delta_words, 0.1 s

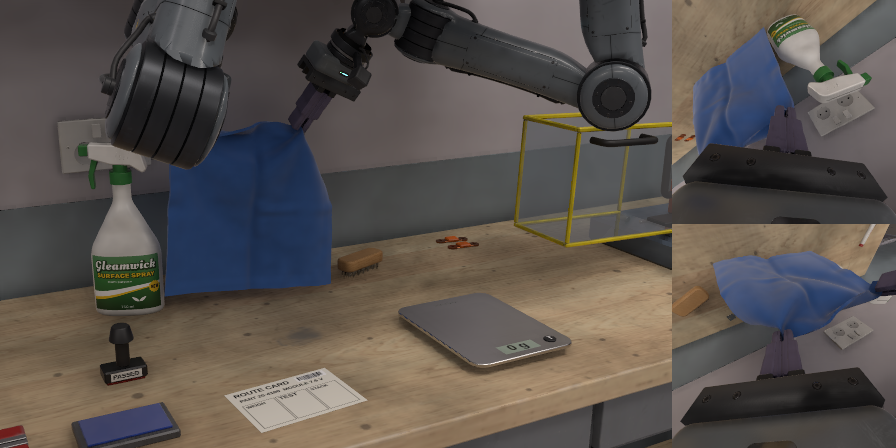R -57 220 1302, -56 81 17, -76 -41 -51, 3. L -222 222 1197, -25 82 51, -87 -42 26, 3. Base. Camera 510, 0 29 96, 100 0 0

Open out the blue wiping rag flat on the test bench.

R right 2 down 7 near 4 ccw 1 close 3 L right 3 down 6 near 4 tipaway 0 close 3 B500500500
